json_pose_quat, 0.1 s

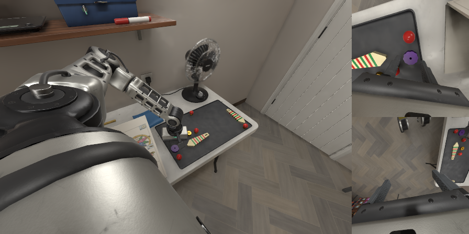R 385 -120 1201, 0 0 -100, 0 100 0, 110. L 313 318 779, 0 0 -100, -80 60 0, 52. Base. Head 49 46. Camera 93 61 1334, 46 52 -72, 75 -66 0
{"right": {"position": [0.385, -0.120, 1.201], "rotation": [0.000, 0.000, 1.000, 0.000], "gripper": 0.110}, "left": {"position": [0.313, 0.318, 0.779], "rotation": [0.001, -0.447, 0.895, -0.001], "gripper": 0.052}, "base": [0.000, 0.000, 0.000], "head": [0.849, 0.800]}

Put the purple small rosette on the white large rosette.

{"left": {"position": [0.314, 0.317, 0.773]}, "head": [0.848, 0.800]}
